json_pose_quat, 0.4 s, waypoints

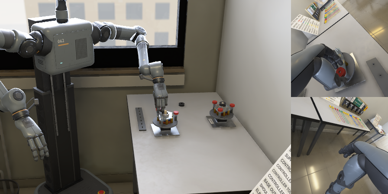R 443 -406 157, 0 0 -100, 100 0 0, 96, tips 17 -13 122, 29 106 123, 6 107 125, -18 107 121. L 458 301 114, -1 0 -100, -88 48 1, 34, tips 16 -22 123, 26 -72 125, 6 -72 124, -13 -40 66. Base. Camera 1541 -894 883, -64 65 -40, 71 71 1
{"right": {"position": [0.443, -0.406, 0.157], "rotation": [0.001, -0.707, -0.707, 0.000], "gripper": 0.096, "thumb": [0.017, -0.013, 0.122], "index": [0.029, 0.106, 0.123], "middle": [0.006, 0.107, 0.125], "ring": [-0.018, 0.107, 0.121]}, "left": {"position": [0.458, 0.301, 0.114], "rotation": [0.007, 0.509, -0.861, -0.002], "gripper": 0.034, "thumb": [0.016, -0.022, 0.123], "index": [0.026, -0.072, 0.125], "middle": [0.006, -0.072, 0.124], "ring": [-0.013, -0.040, 0.066]}, "base": [0.000, 0.000, 0.000]}

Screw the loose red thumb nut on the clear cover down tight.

{"right": {"rotation": [0.000, -0.707, -0.707, 0.000], "index": [0.029, 0.106, 0.124]}, "left": {"position": [0.459, 0.303, 0.114], "rotation": [0.003, 0.805, -0.593, -0.001], "gripper": 0.023, "thumb": [0.017, -0.027, 0.123], "index": [0.026, -0.069, 0.124], "middle": [0.006, -0.068, 0.124]}}
